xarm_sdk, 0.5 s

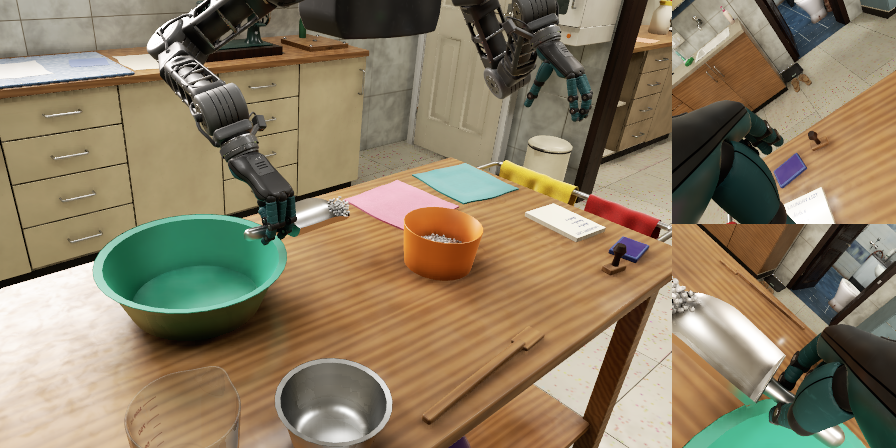R 296 -490 141, 4 -2 -100, 98 17 4, 0, tips 17 43 124, 22 61 123, 6 33 83, -13 58 123. L 396 166 288, 0 0 -100, -100 0 0, 96, tips 15 12 123, 21 -106 124, 4 -106 125, -13 -107 122. Camera 997 -955 602, -67 58 -47, 63 77 5
right.set_servo_cartesian([296.0, -490.2, 141.4, 177.8, 1.6, 99.7])
right.set_gripper_position(0)
right.move_thumb(16.6, 43.2, 124.2)
right.move_index(21.8, 60.7, 123.2)
right.move_middle(6.0, 32.6, 82.8)
right.move_ring(-12.6, 57.6, 123.1)
left.set_servo_cartesian([396.5, 166.3, 287.8, 180.0, 0.0, -90.0])
left.set_gripper_position(850)
left.move_thumb(15.0, 12.0, 123.1)
left.move_index(21.1, -105.7, 124.2)
left.move_middle(4.0, -106.2, 125.3)
left.move_ring(-12.6, -106.9, 121.5)

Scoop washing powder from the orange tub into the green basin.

right.set_servo_cartesian([250.1, -610.0, 148.7, 178.1, 2.7, 99.3])
right.move_thumb(13.6, 49.4, 121.8)
right.move_index(21.3, 52.9, 120.0)
right.move_middle(6.3, 36.3, 90.4)
right.move_ring(-11.5, 52.0, 120.3)
left.set_servo_cartesian([396.6, 165.9, 287.6, 180.0, 0.0, -90.0])
